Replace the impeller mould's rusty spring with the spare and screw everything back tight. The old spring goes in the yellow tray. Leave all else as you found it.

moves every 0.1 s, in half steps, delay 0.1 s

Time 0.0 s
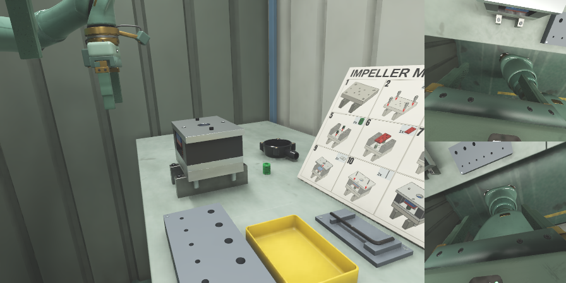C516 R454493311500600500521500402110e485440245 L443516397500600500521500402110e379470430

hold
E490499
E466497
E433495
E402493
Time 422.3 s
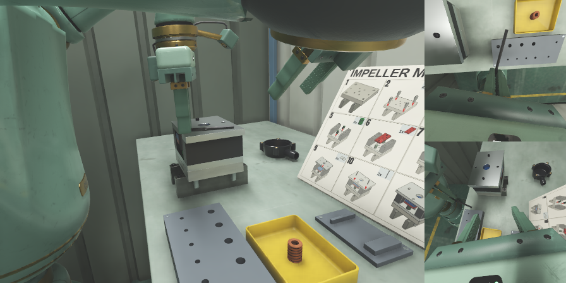C516 R531511356458571557581501559070e512486269 L488523356500600500503500400004e470439419

L516476530500482500500
L515484538500482500500
L514488547500482500500
L515490553502482501500
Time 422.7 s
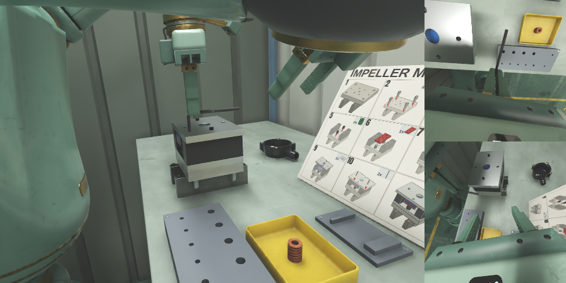C516 R531511356458571557581500559070e512486268 L492518365500600499519499402004e466434427

L516492554502482501500
L515494551500482500500
L513496550500484500500
L514496549500486500500
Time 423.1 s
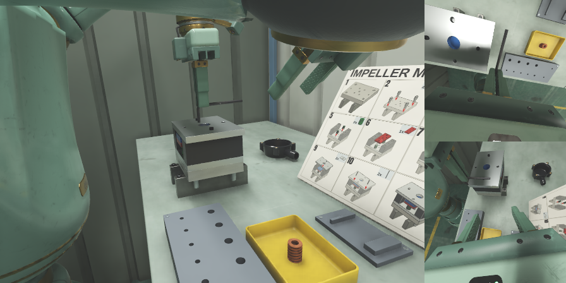C516 R531511356458571557581500559070e512486268 L495517375500600499531500405004e463434433

L514500542502486501500
L512506535502486501500
L511512531501488498500
L509514526501490498500
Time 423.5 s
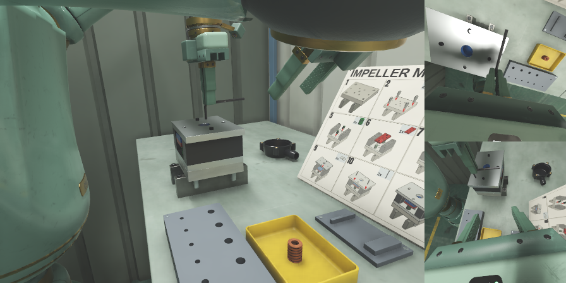C516 R531511356458571557581500559070e512486268 L499518385500600500541500409004e460435440

L506516521500494500500
L505514516
L505512512
L502506507
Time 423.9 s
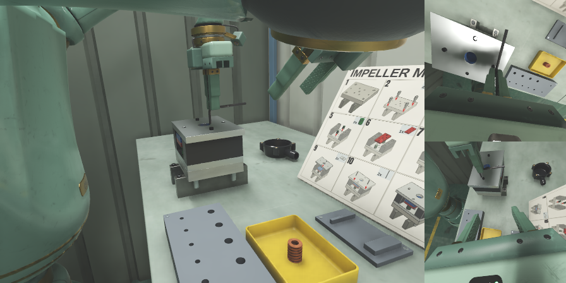C516 R531511356458571557581501559070e512486268 L500521389500600500544500410004e460437442

hold
hold
hold
L497502501
L498504506
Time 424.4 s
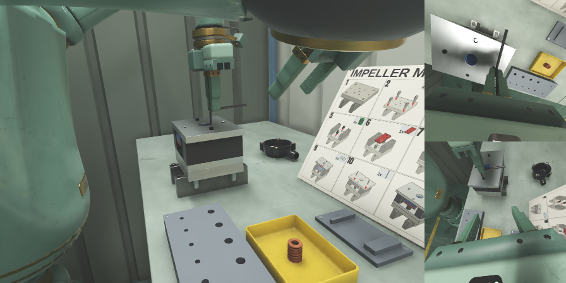C516 R531511356458571557581500559070e512486269 L500522389500600500544500410004e460437442

L499504504
hold
L498500499
L498500499
hold
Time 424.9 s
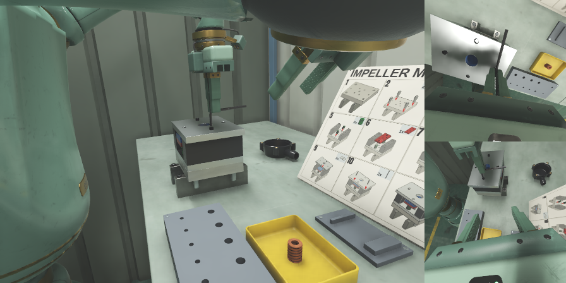C516 R531511356458571557581501559070e512486269 L500523390500600500544500410004e460438443

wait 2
L499500497
L498502499
hold
L500502500
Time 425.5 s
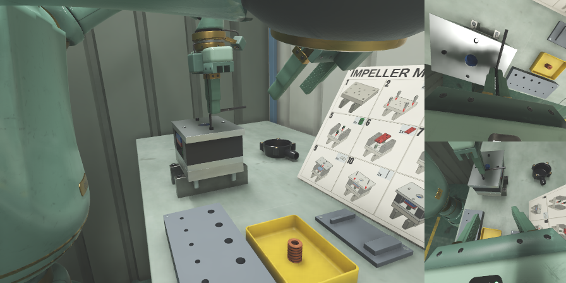C516 R531511356458571557581501559070e512486269 L500523390500600500544500410004e461438443

L500504500
hold
L498502499
hold
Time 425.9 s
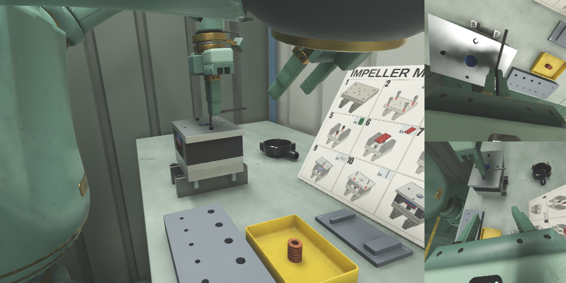C516 R531511356458571557581501559070e512486269 L500524390500600500544500410004e461438443

hold
hold
L499500502
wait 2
L500502500500510500500
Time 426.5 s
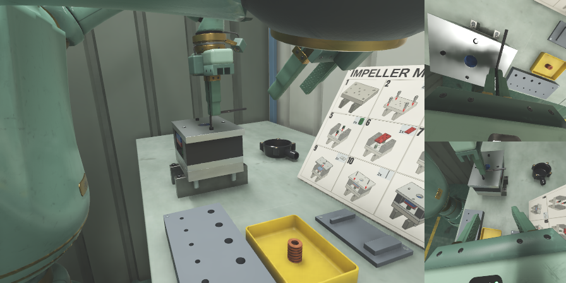C516 R531511356458571557581500559070e512486268 L500524390500600500544500410004e461439443

L501502498500518500500
L501502498503522499500
L501502498501524498500
L501500498500524500500
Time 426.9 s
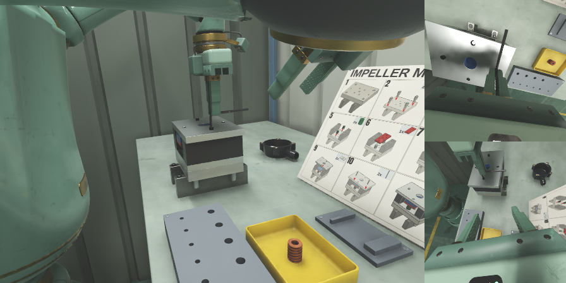C516 R531511356458571557581500559070e512486269 L500524389500600500532500405004e462440444

L501500498500522500500
L499500497500514500500
hold
hold
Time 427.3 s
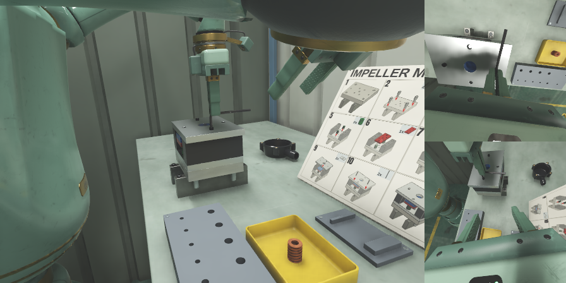C516 R531511356458571557581501559070e512486269 L500524389500600500520500402004e462441444

L498500499500512500500
L498502499500522500500
L499502497500524500500
L499502497500524500500
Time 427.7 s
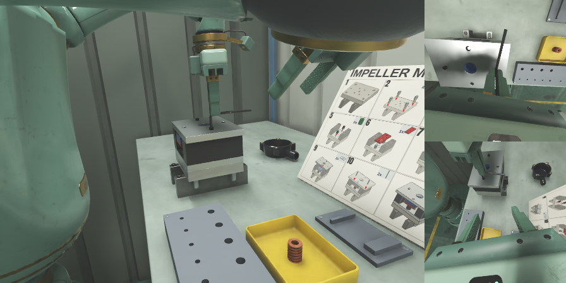C516 R531511356458571557581500559070e512486269 L500524389500600500512500401004e462442444

L499502497500524500500
L499502497500522500500
L498502499499514502500
hold
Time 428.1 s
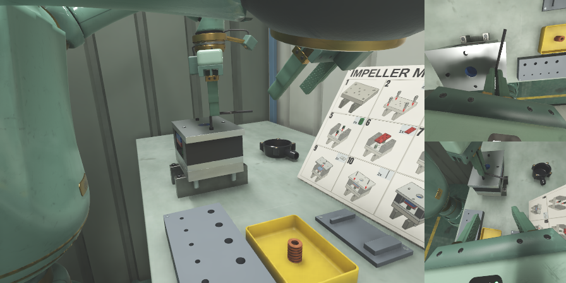C516 R531511356458571557581501559070e512486269 L500524388500600501496501400005e463444445

hold
L498502499500514500500
L499502497500526500500
L499502497500530500500
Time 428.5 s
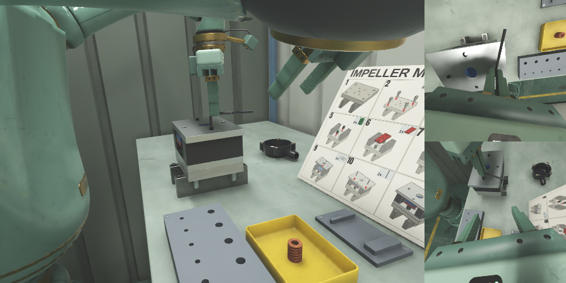C516 R531511356458571557581500559070e512486268 L500524388500600500488500401005e463445446

L499502497500528500500
L498502499500518500500
hold
hold
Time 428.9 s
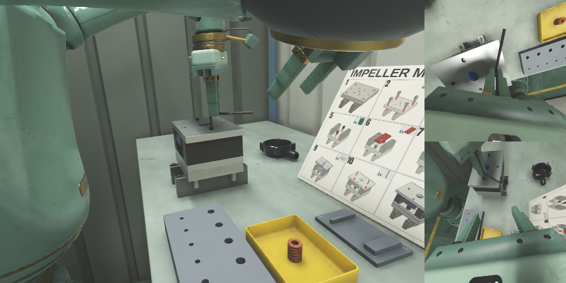C516 R531511356458571557581500559070e512486269 L500524388500600500474500403005e463446446

R496498507501492498493 L498502499500504500500
R493498515501486498487
R491498520500482500500
R490500524498478499493
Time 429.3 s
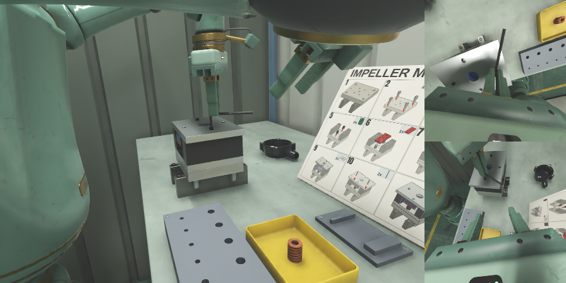C516 R531511358456571555577500563057e513486271 L500524388500600500474500404005e463447446

R488502532499476497500
R487502536499474497493
R487502536499474497500
R488504538499474497493
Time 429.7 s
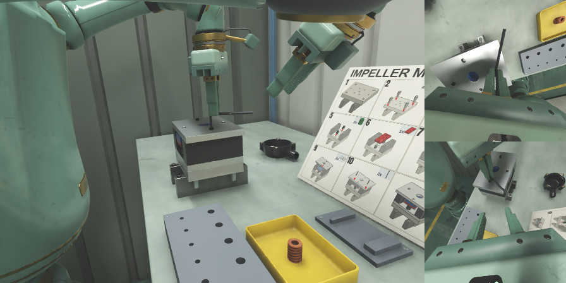C516 R528511364447572545565500576043e515483282 L500524388500600500473500404005e463447446

R488506536499472497500
R487508536499472497494
R489508534499472497500
R492508533499474497493
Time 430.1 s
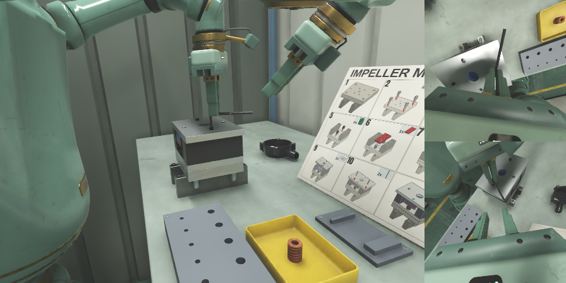C516 R526512372440573533547500588030e516479297 L500524388500600500473500404005e463447446

R492508531501476498500
R489510528501476498495
R488512524499478497500
R489514522498480499500
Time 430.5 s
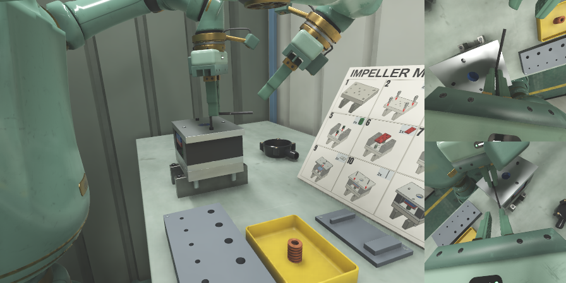C516 R524515380435573519527499596018e513475316 L500524388500600500473500404005e463447446

R488516517498486499500
R485518514501490498500
R486516510
R489510507
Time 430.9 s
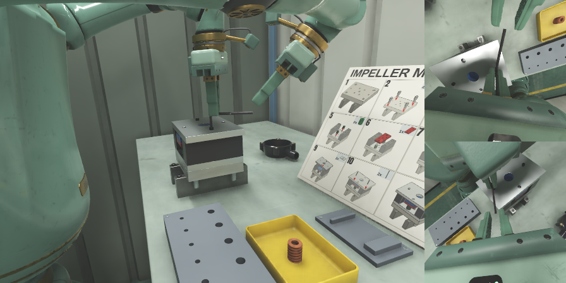C516 R521518383434574512518500598018e510475322 L500524388500600500473500404005e463447446

R494506504
R497502501
hold
hold
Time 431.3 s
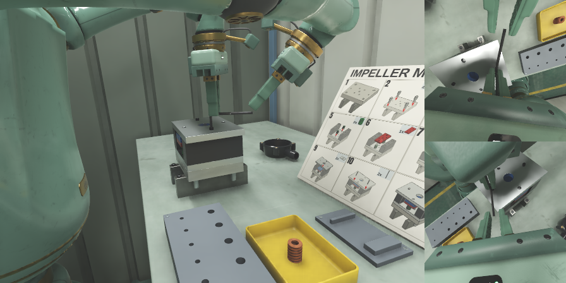C516 R520520384434574512517500599018e510476322 L500524388500600500473500404005e463447446

R496502501500500500503
R494506500500502500497
R492510499498504499500
R487512500500504500494
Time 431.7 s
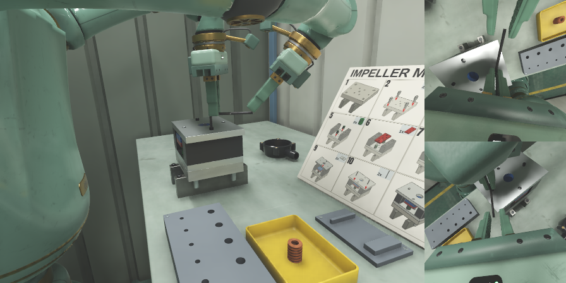C516 R519521385434574512518500598015e510477321 L500524388500600500473500404005e463447446

R487512502500504500500
R487512500500504500500
R490510499500504500500
R492506498
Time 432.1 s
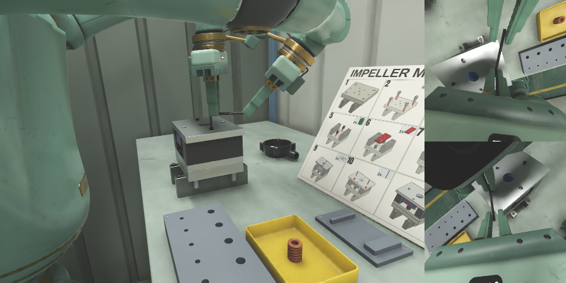C516 R517524385434574514521500598013e512480318 L500524388500600500473500404005e463447446

hold
R498500499500500500503
hold
hold
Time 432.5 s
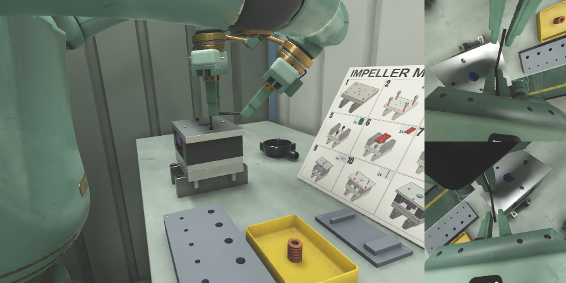C516 R516525385434574514522500598016e512481316 L500524388500600500473500404005e463447446

R500500500500500500495
hold
hold
hold
R497500497500506500500 L498502499500506500500
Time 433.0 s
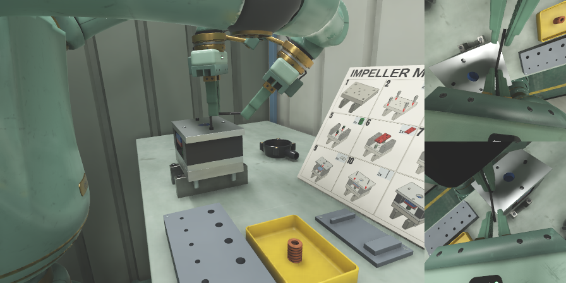C516 R516525385434574514522500598011e512481316 L500524388500600500473500404005e463447446

R496500492500512500500 L498502499500510500500
R497498491500512500500 L498502499501512503500
R498496493500512500500 L498500499501512503500
R496498492500514500500 L498500499500510500500
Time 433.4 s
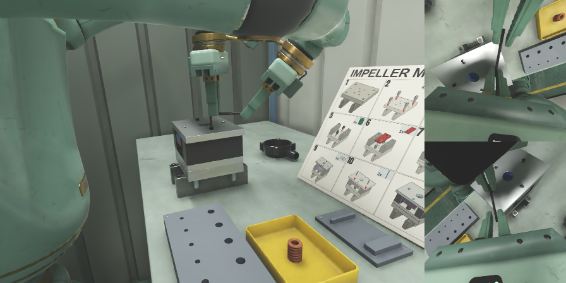C516 R516525383436574519529500596011e514483310 L500524388500600500468500405005e463447446

R496500492502512501500 L498500499500510500500
R496498492500512500500 L500502500500512500500
R496498492500512500500 L500502500500512500500
R495498490500512500500 L500502500500512500500
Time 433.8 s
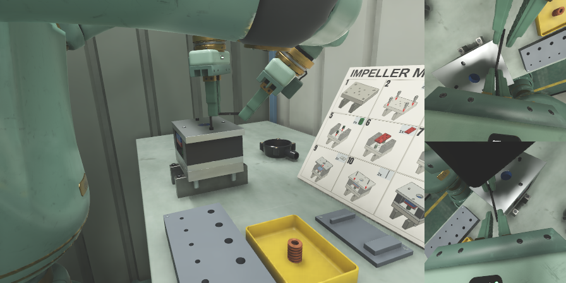C516 R515524382438574526538500592012e515486303 L500524388500600500462500407005e464448447

R497498491500512500500 L499502502501510498500
R498498493500508500500 L499502502
hold
L499502502502502501500
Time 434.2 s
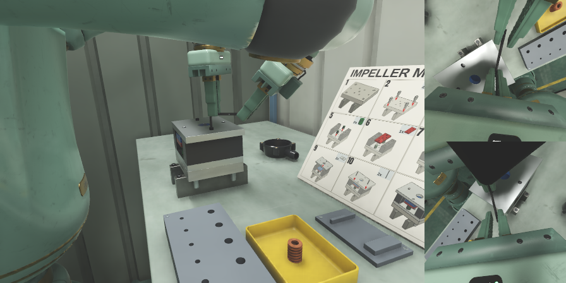C516 R514524380440574530545500589012e515487299 L500524387500600499458500409005e463449447

hold
hold
R497500497499506502500 L499502502500506500500
R496500492499512502500 L497502501500512500500
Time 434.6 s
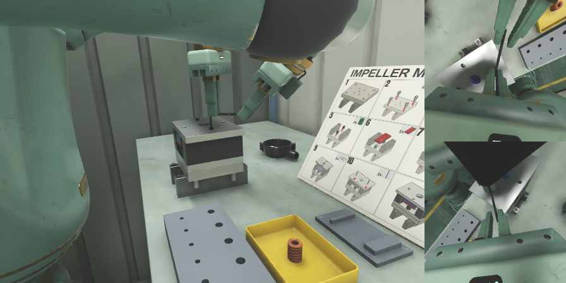C516 R514524380440574530545500589012e515487299 L500524387500600500458500409005e464449447

R495500490500514500500 L497500501502516501500
R495500490500514500500 L497500501502514501500
R495500490500512500500 L497500501500514500500
R495498490500512500500 L497500501500514500500
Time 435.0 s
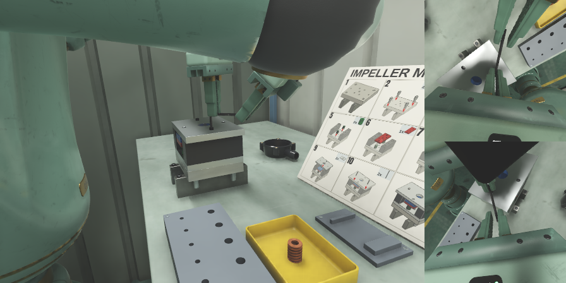C516 R514524379443574536554500584012e515490294 L500524387500600500450500414005e464449447

R492498491500514500500 L497500501503514499500
R492500491500512500500 L499500502503514499500
R494500494497508501500 L499500502502510501500
R497500497 L499500502
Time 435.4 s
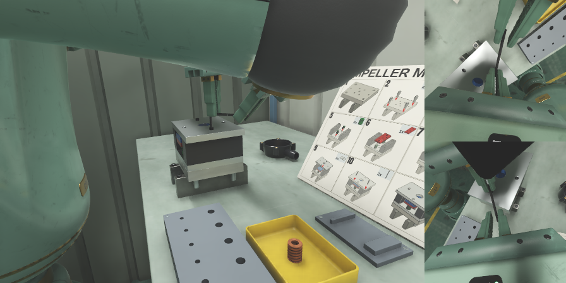C516 R513524377447574542562499579012e514492288 L500524387500600500441500419005e464450448

hold
R498500499500498500500
hold
hold
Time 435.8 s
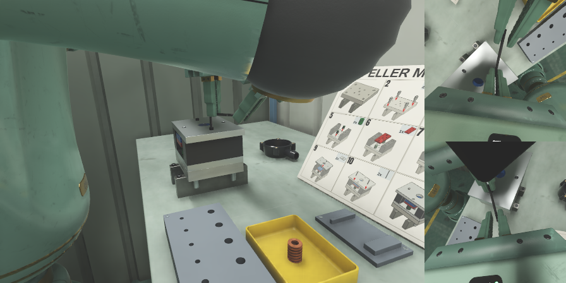C516 R513524377448574542563500578012e514492288 L500524387500600500441500420005e464451447

R496500494500506500500e497512491 L499500502500508500500
R492500491500512500500 L499500502500512500500
R490500491500512500500 L499500502501514498500
R490500493499512502500 L499500502501514498500
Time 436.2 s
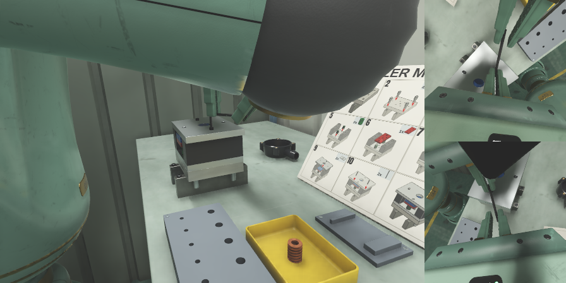C516 R512524376450574546567499574013e513494285 L500524387500600499436499423005e464451448

R490500493497514501500 L499500502502514501500
R490500491498514499500 L499500502502516501500
R490500491500512500500 L499500502501516498500
R490500491499512502500 L499500502501514498500
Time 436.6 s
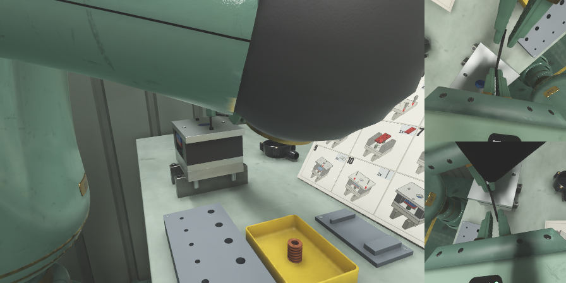C516 R511524375456574550574499567013e512496281 L500524387499600499429499430005e464452448

hold
hold
hold
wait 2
R493500496500506500500 L501500503503508499500
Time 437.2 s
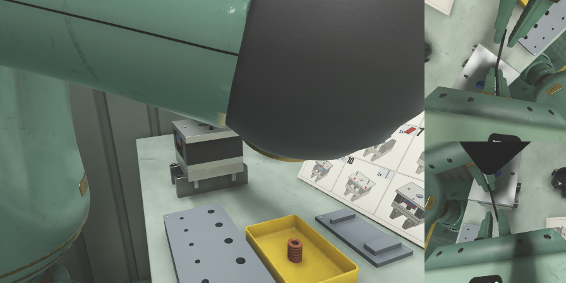C516 R510524374457574552577500563013e512498278 L500524387500600499426499433005e464453448

R490500493500512500500 L499500502503512499500
R490500493497512501500 L499500502503514499500
R490500493497512501500 L499500502500514500500
R487500494500514500500 L499500502500514500500
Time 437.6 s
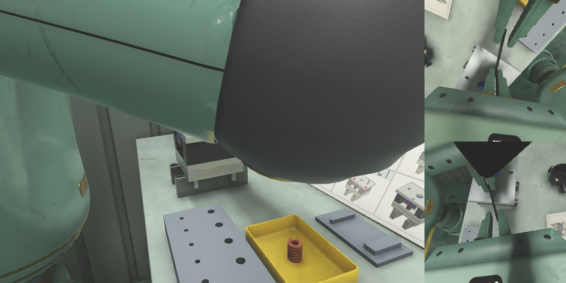C516 R509525374462574555582500557013e511499276 L499524386500600500421500439005e464453448

R487500494500514500500 L499500502503514499500
R485500493499512502500 L499500502503514499500
R485500493499510502500 L499500502500512500500
R489500496499506502500 L501500503500508500500
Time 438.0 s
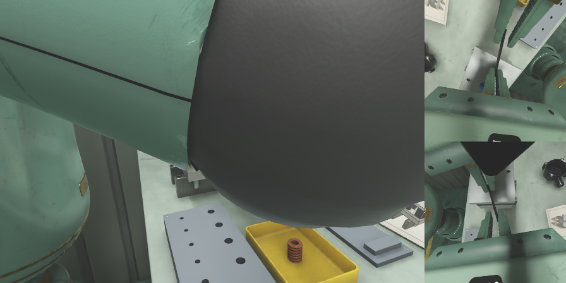C516 R507524372469574560588499547013e509501271 L499524386499600499415499448005e465455449

hold
R492500498
hold
hold
R490500497497504501500 L501500503503506499500
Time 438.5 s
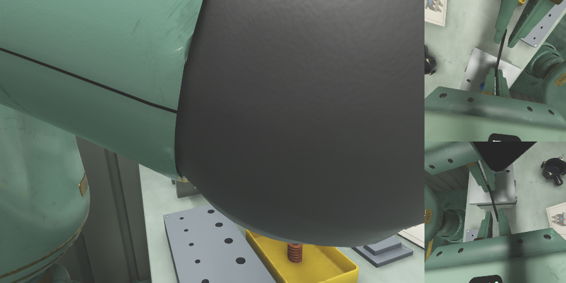C516 R507524372470574560589499546013e509501271 L499524386499600499414499449005e465455449

R489500496497510501500 L501500503503510499500
R487500494499512502500 L501500503501512498500
R485500493500512500500 L501500503501512498500
R485500495499512502500 L501500503501512498500
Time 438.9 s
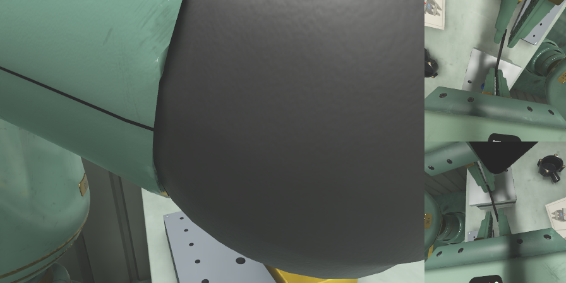C516 R506524372474574562592499538013e508501269 L499524386499600499411499454005e465455449

R487500496499510502500 L501500503501512498500
R489500496499506502500
hold
hold
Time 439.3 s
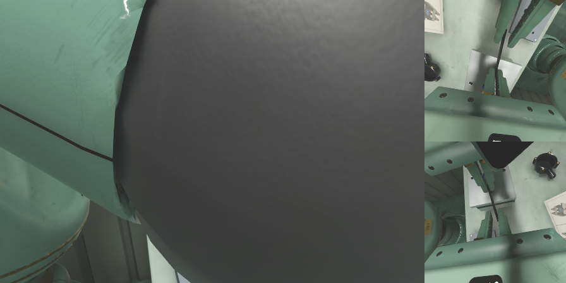C516 R505524371479574564595499532014e507502267 L499524386499600499408499460005e465456449

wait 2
R489502496497504501500 L501500503503506499500
R487502496497510501500 L501500503503510499500
R485500495499512502500 L501500503501512498500
R484500497499512502500 L501500503501512498500
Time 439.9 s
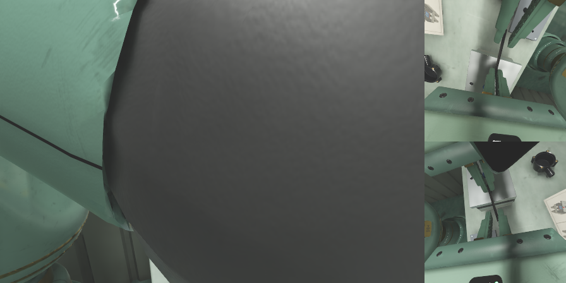C516 R504525371482574565596499528014e506503266 L499524386499600500407499463005e465456449

R484500497499512502500 L501500503501512498500
R484500497499510502500 L503500503501512498500
R486500498
L503500503
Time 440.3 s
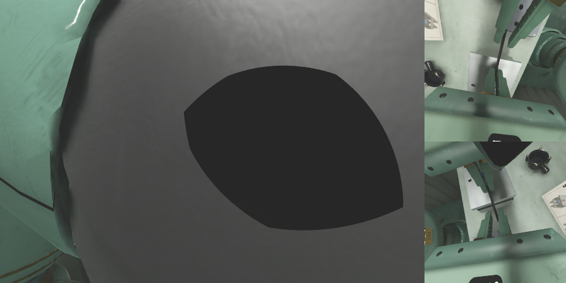C516 R503524371488574567598499518014e505504265 L499524386499600499404499471005e465458449

hold
hold
hold
R488502498497504501500 L503500503503506497500
R484502497497510501500 L503500503503510497500
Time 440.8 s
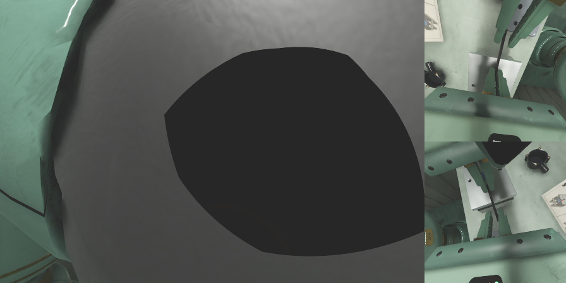C516 R503524370489574567599499517014e505504264 L499524386499600499404499472004e465458450

R482500498499510502500 L503500503501512498500
R482500498499510502500 L503500503501512498500
R481500500499510502500 L503500503501510498500
R481500500499510502500 L503500503501510496500
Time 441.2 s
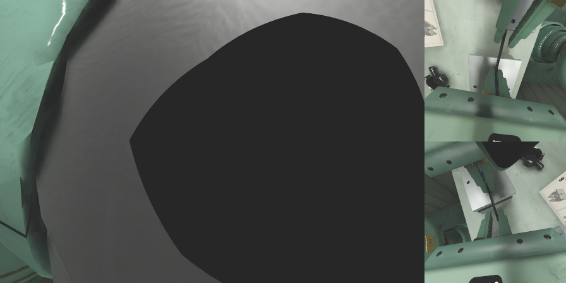C516 R501524370495574567600499508014e505504264 L498524386499600499402499481004e465458450

R481500500499510502507 L503500503501510496500
R481500500499510502500 L503500503501510498500
L503500503501506498500
hold
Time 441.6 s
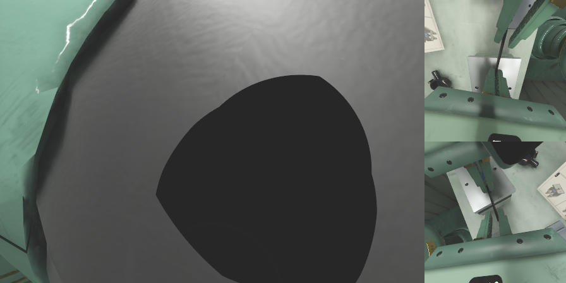C516 R500524370502574567600499499015e504505264 L498524386499600499401498488004e465459450

hold
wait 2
R494502500499492504500 L503500503501498498500
R497502501499486504500 L503502503501494498500
R501502503499482502500 L503500503501492498500
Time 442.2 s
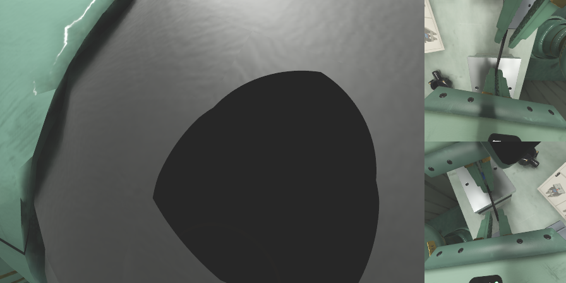C516 R500524370498574567600500503013e504505264 L498524386499600499401499487004e465459450

R505500504500482500500 L501500503501492498500
R508500502500484500515 L501500503501492498500
R508500502500486500504 L501500503501492498500
R506496500500490500500 L499500502
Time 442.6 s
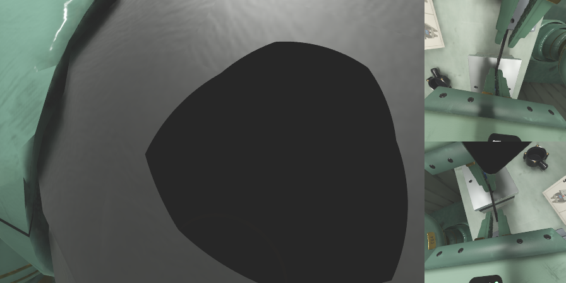C516 R501525370490574567599500514025e505505264 L498524386500600499402500482004e465459450

R502492494500496500493
R502488488 L497498501
R500484485500500500497 L500494500
R503480484 L500490500
